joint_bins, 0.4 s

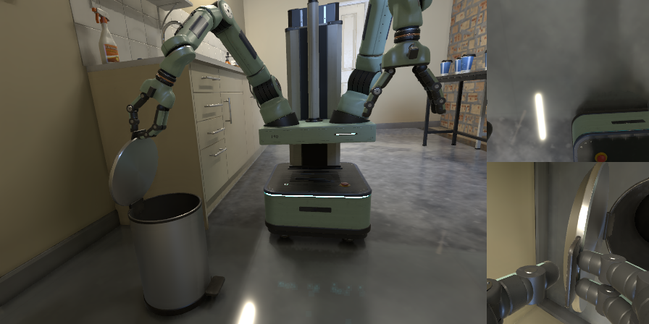R joints 6 32 -9 89 -79 63 -87, 646 -555 610, 11 -57 -81, 0 82 -57, 15, tips 0 -20 177, 15 18 178, -15 19 178. L joints -35 24 -37 107 -24 63 77, 541 242 624, 0 0 -100, 0 -100 0, 152, tips 0 92 177, 15 -91 178, -15 -91 178. Torso joints 110. Camera 1388 -3 686, -94 -26 -24, -25 97 -7

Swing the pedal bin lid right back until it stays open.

160 124 142 105 168 118 78 26 128 128 128 128 128 128 128 128 128 128 128 128 128 128 128 128 255 128 128 128 128 128 128 128 128 128 128
